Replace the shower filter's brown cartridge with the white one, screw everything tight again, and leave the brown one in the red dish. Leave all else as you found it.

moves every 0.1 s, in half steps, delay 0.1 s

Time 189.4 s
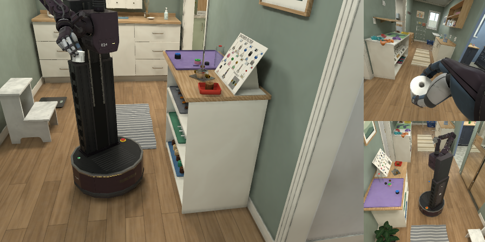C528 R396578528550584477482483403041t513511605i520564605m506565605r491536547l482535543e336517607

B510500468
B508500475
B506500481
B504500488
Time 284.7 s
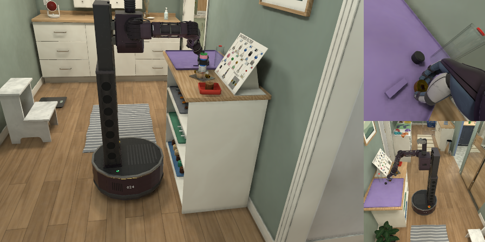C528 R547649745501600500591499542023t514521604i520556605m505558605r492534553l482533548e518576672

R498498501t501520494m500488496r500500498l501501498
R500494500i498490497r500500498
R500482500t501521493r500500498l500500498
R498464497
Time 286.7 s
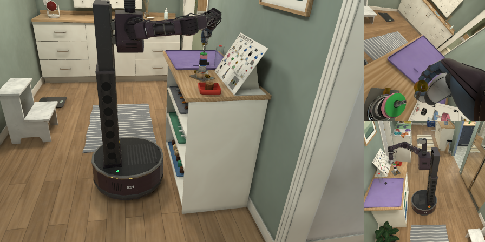C528 R541596698500600501455499589023t513521604i520555605m505558605r492536547l482535543e513560626

R492496457501458502500t501520493e491474496
R494508476t501519494i499492498e494488494
R497506490t501521493
Rt501522493i499491498
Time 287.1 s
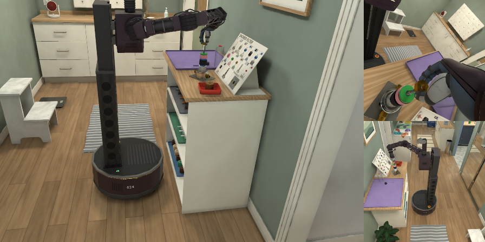C528 R541597693500600502445498584022t513521604i520555605m505557605r492536547l482535543e512556626

R498498501t501520494m500488496
Rt501518494i499493497m500489496
R498502501500498500500t500515496i499495498m500491497
R496508500505498502500t500512497i499496499m500492498
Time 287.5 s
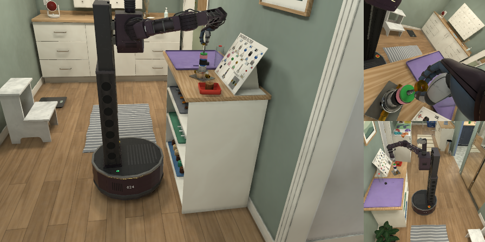C528 R541597693499600502445498584022t513521604i520555605m505558605r492536547l482535543e512556626

R496518500510500501500t500513496m500491497
R497526499t501516496i499494499
R498534501t500515496m500490496
R497536504t501517495i499493498m500489496
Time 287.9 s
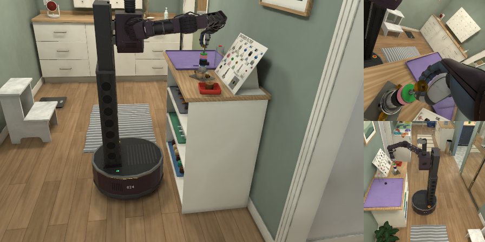C528 R540602693499600506445494583023t513521604i520556605m505558606r492536547l482535543e512560624

R497534504
R497526502t501516495
R497520499t501518495
R498518501t501521493i498492497m500488495
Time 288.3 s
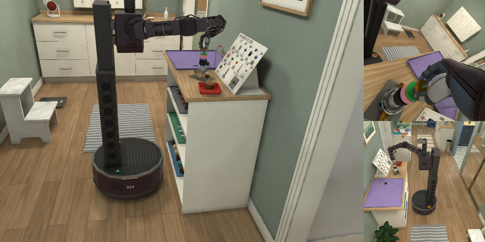C528 R540607693499600506445494583022t513521604i520554605m505557605r492536547l482535543e512563623

R499512503498518501500t502526491i498491497m500486494e492494486
R499510503498564501500t502527490i498491497e473484451
R499510503498602501500t503530488i499489497m500484494e456470430
R499510503500612500500
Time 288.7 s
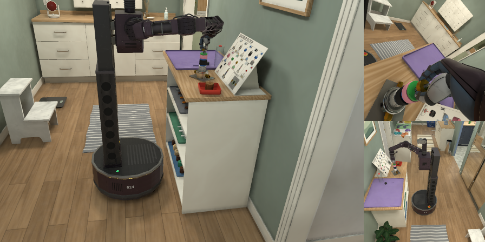C528 R541607693501600505479495598021t513522604i520554604m505557605r492536547l482535543e508559616

R500508504502604499500t502527489i499491497m500485494
R501500506502594499500t501522492i498492497m500487495
R500496504502584499500t499516495i498495499m499490497
R498498505502578499500t498511497i499497499m499493498e485450511
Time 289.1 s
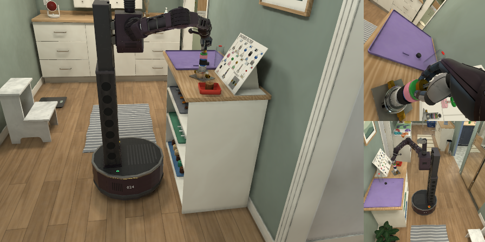C528 R542609693504600503543495590022t514522604i520554605m506557605r492536547l482535543e502548612

R498498505500580500500t497509498i499499500m500494498e501488511
R500500504500592500500t497506499i499499500m500495499e520524512
R504498503502606499500t499506499i499500500r499500501
R504496503502616499500t500510497i499497499m500492497e533484571
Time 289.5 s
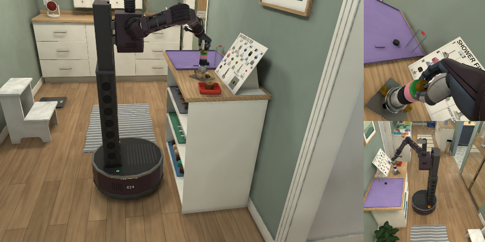C528 R542609692505600500588495548024t513521604i520556605m505559606r492536547l482535543e504548616

R502498503500624500500t500514496i499495498m500490496e523434615
R502498503499628498500t500516495i499494498m500489496e503398652
R501498502497628499500t501522493i499491498m499487495e478390677
R502496499497630499500t502529488i499488496m499484493r500500499e474426666
